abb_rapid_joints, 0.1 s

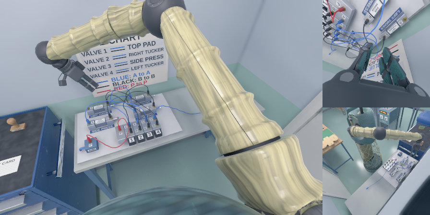R joints 111 -2 59 73 -77 -85 129, 834 126 261, 17 -38 -91, 88 47 -3, 28. Torso joints 766. Base. Head -18 47. Camera 126 -24 764, 65 -21 -73, -31 -95 0
MoveAbsJ [111.0,-1.7,58.6,73.4,-77.5,-84.7,129.2], vmax, fine, tool0;
g_MoveTo 27.8;
Set_torso [766.2];
Set_base [0.0,0.0,0.0];
Set_head [-18.0,47.0];

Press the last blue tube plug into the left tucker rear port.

MoveAbsJ [114.5,4.1,59.9,83.5,-76.4,-85.6,121.6], vmax, fine, tool0;
Set_torso [764.7];
